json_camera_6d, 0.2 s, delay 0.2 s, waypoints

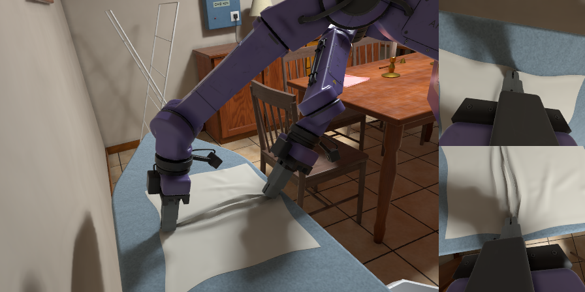R 114 99 686, -47 86 19, -33 -38 86, 2. L -103 156 628, -13 92 36, -32 -39 86, 2. Camera 1296, -11 -90 -43
{"right": {"position": [0.114, 0.099, 0.686], "rotation": [-0.819, -0.338, -0.463, -0.334, -0.375, 0.865], "gripper": 0.002}, "left": {"position": [-0.103, 0.156, 0.628], "rotation": [-0.938, 0.003, -0.345, -0.320, -0.387, 0.865], "gripper": 0.002}}

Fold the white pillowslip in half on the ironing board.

{"right": {"position": [0.113, 0.090, 0.681], "rotation": [-0.819, -0.333, -0.467, -0.337, -0.379, 0.862], "gripper": 0.002}, "left": {"position": [-0.103, 0.152, 0.626], "rotation": [-0.936, 0.010, -0.352, -0.329, -0.383, 0.863], "gripper": 0.004}}
